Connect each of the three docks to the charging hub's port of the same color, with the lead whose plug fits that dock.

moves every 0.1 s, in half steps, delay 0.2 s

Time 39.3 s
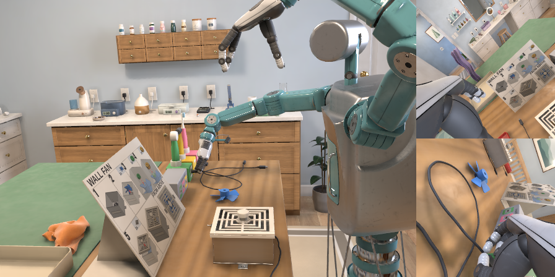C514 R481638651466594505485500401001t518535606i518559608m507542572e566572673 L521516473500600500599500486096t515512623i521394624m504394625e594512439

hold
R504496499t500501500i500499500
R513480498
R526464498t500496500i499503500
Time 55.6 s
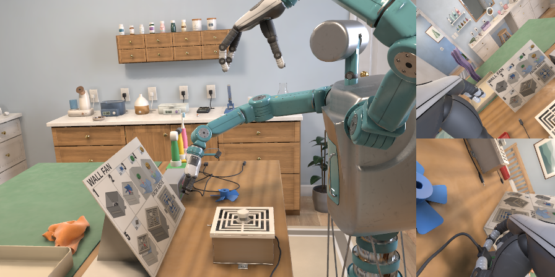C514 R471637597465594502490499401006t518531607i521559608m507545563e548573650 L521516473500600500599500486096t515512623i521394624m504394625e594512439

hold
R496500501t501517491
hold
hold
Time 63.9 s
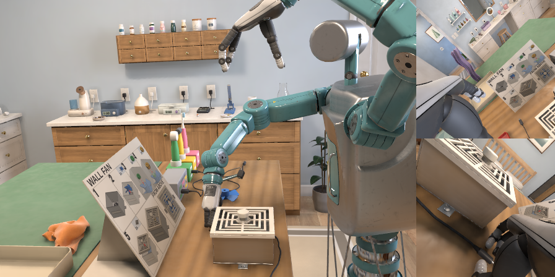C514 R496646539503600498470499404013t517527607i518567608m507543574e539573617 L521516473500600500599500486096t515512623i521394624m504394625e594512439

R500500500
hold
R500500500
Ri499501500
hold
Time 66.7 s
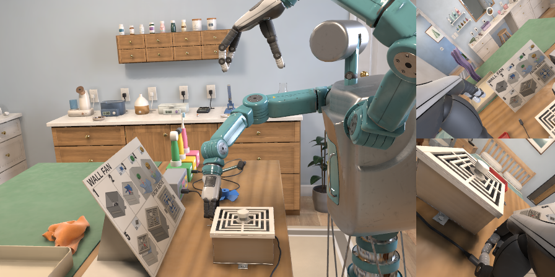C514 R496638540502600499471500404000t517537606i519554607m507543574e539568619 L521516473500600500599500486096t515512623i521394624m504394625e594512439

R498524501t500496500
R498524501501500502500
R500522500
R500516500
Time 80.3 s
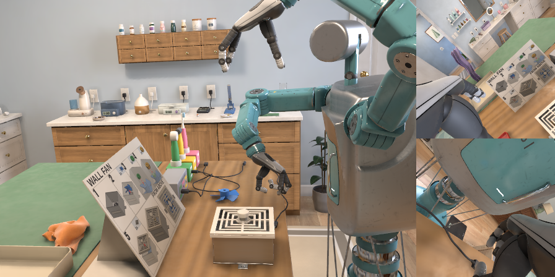C514 R541627549486594470591500458019t517524606i517571608m506544574e542567638 L521516473500600500599500486096t515512623i521394624m504394625e594512439

R498536447498494501500
R499538468498498501500
R500534483
R497526490
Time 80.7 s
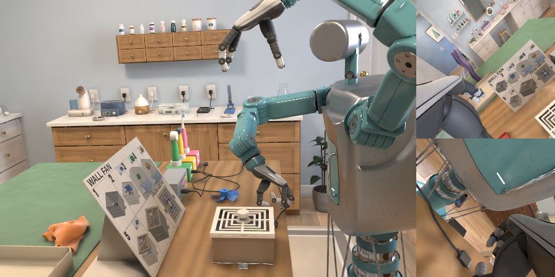C514 R541634537488594468594500465019t517524606i517571608m506544574e540572624 L521516473500600500599500486096t515512623i521394624m504394625e594512439

R499514496
hold
hold
hold
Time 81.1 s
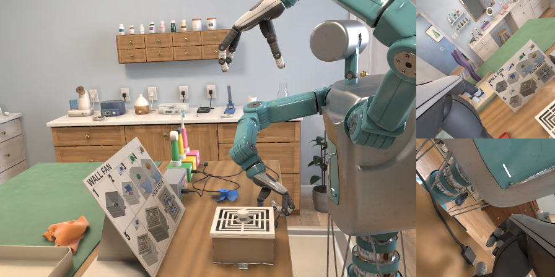C514 R541637535488594468593500464019t517524606i517571608m506544574e540575623 L521516473500600500599500486096t515512623i521394624m504394625e594512439

hold
R500502500
R500506500500498500500
R500510503
R501510504
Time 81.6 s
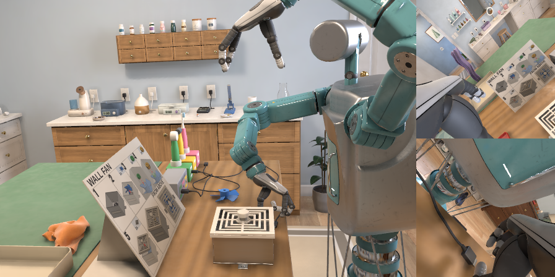C514 R541638536488594468594500465019t517524606i517571608m506544574e540575623 L521516473500600500599500486096t515512623i521394624m504394625e594512439

R501510504
R502510503500498500500
R502510503
R502510506
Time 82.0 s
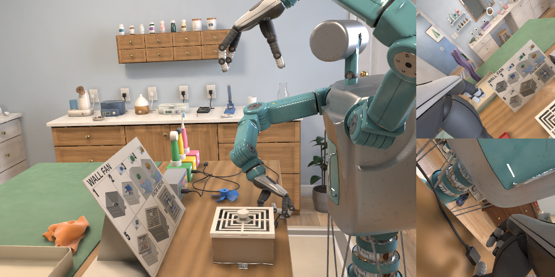C514 R541640536488594468594500466019t517524606i517571608m506544574e540576623 L521516473500600500599500486096t515512623i521394624m504394625e594512439

R502510506
R501510504501498502500
R501510502
R501510502e499498498
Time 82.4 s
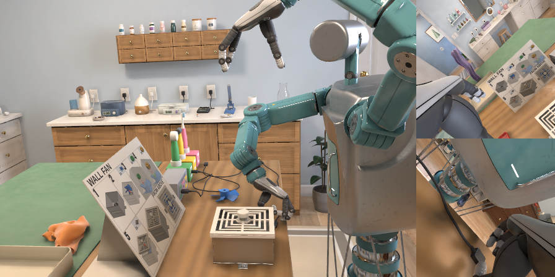C514 R541642537488594468594500466019t517524606i517571608m506544574e541577624 L521516473500600500599500486096t515512623i521394624m504394625e594512439

R501510502
R500510503
R500508500
R500506500
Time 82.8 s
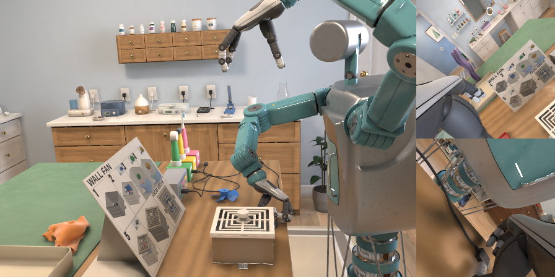C514 R542644538488594468594501467019t517524606i517571608m506544574e541578623 L521516473500600500599500486096t515512623i521394624m504394625e594512439

R500504500
R500504500
R500504500
R500506500
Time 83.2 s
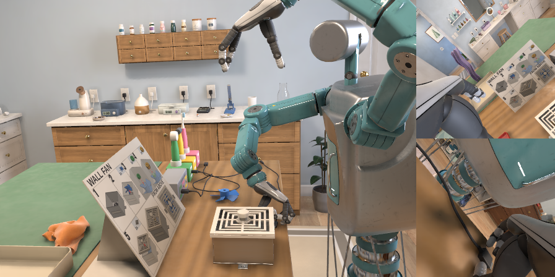C514 R542645538488594468594501467019t517524606i517571608m506544574e541578623 L521516473500600500599500486096t515512623i521394624m504394625e594512439

R500506500
R500506500
R500500500
hold
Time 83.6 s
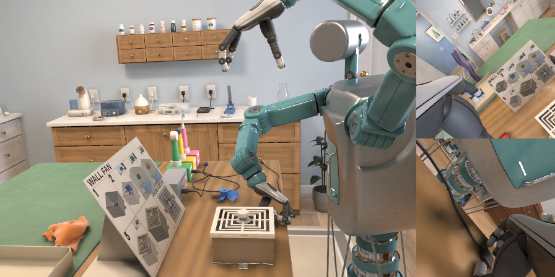C514 R542646538488594468594501467019t517524606i517570607m506544574e541579623 L521516473500600500599500486096t515512623i521394624m504394625e594512439

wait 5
Rt500503500i500497500
R500502500t501505500i501495500
hold
Ri500495500
Ri500495500
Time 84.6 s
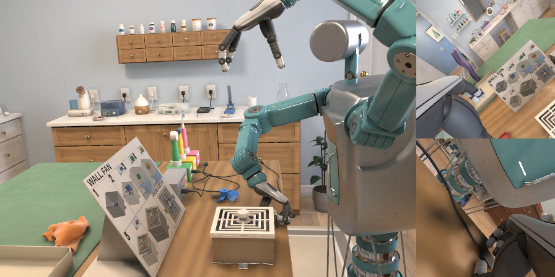C514 R542646538488594468594501467013t517527606i518567607m506544574e541579623 L521516473500600500599500486096t515512623i521394624m504394625e594512439

Rt500501500
Rt500502500i501496500
Rt500503500i501496500
Rt500504500i500496501
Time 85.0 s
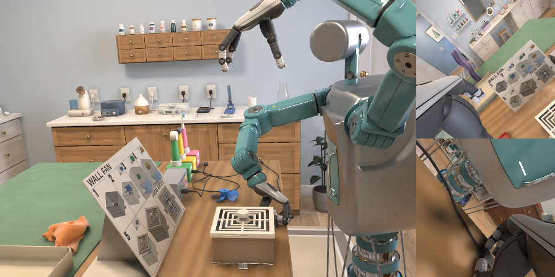C514 R542646538488594468594501467009t518530606i518562607m506544574e541579623 L521516473500600500599500486096t515512623i521394624m504394625e594512439

Rt500500499i500499500
Rt500504498i500496498m500500498
Rt501508496i502492496m500500497
R499500498i501493496m500500497
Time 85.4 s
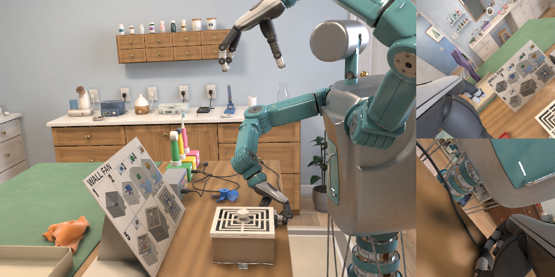C514 R542646538488594468594501467007t518531606i518561607m506544573e541579623 L521516473500600500599500486096t515512623i521394624m504394625e594512439

R499496498t501506497i501494497m500500497
R500490500t500505498m500500497
R500482500t500502499i501497499m500500497
R501476502m500500497
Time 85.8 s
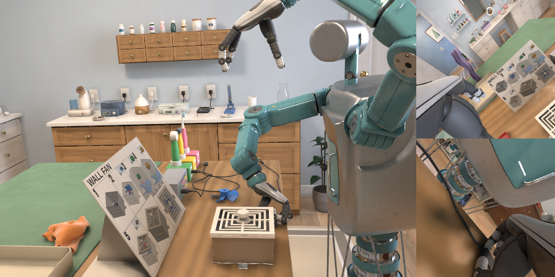C514 R541645538488594468594501467006t518532606i518561607m506544569e541579623 L521516473500600500599500486096t515512623i521394624m504394625e594512439

R501474502m500500497
R500474500t500504498i501494498m500500497
R498478501
R498482501m500501498
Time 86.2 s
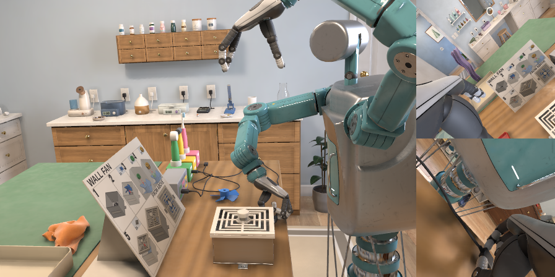C514 R542640538488594468594501467006t518532606i519561608m506544565e540576624 L521516473500600500599500486096t515512623i521394624m504394625e594512439

R500490500
R500496500
hold
hold
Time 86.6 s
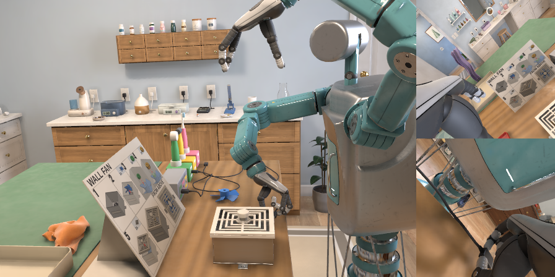C514 R542637538488594468594501467006t518532606i519561608m506545563e540575625 L521516473500600500599500486096t515512623i521394624m504394625e594512439

R497478502t500507497i501492496
R490456507e497470510
R476436518500504500500t500508496i501491495m500500499e497458520
R461426528499508498500e500458530
R448418538499512498500e502456533
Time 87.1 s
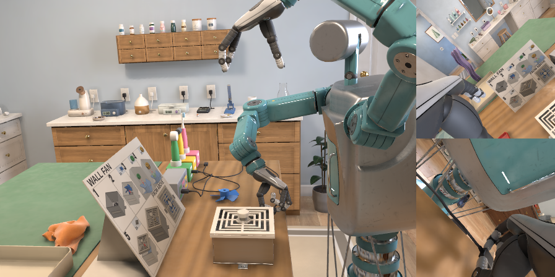C514 R540631539488594468594501467006t518532606i519561608m506545563e540570627 L521516473500600500599500486096t515512623i521394624m504394625e594512439

R442412543500516500500t500509496i502490495
R442410550500522500500t500508496i502491495
R444414559500526500500t500509496i502490495
R449422569499530498500t500508496e522456563
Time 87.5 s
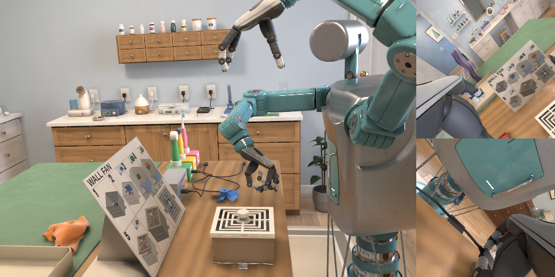C514 R529614547485594469590501457006t518532607i518561608m506545563e541561635 L521516473500600500599500486096t515512623i521394624m504394625e594512439

R456428579500532500500i501491495
R465434590500532500500
R472438597500532500500t500509496i502490495
R479444603499532498500e551472577
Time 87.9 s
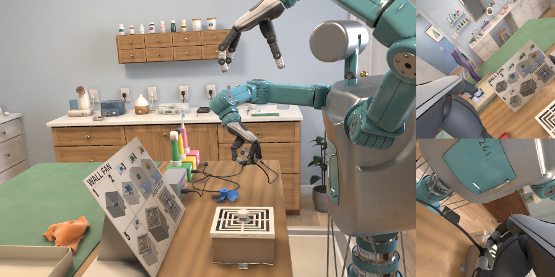C514 R519598562478594472579500439006t518532607i518561608m506545563e547553649 L521516473500600501599500486096t515512623i521394624m504394625e594512439

R483450605499530498500t501511495i503488494e557474575
R485460605500530500500t501513494i503487493
R487470607500532500500t501514493i502485491
R487478611500532500500t502516492i501484490
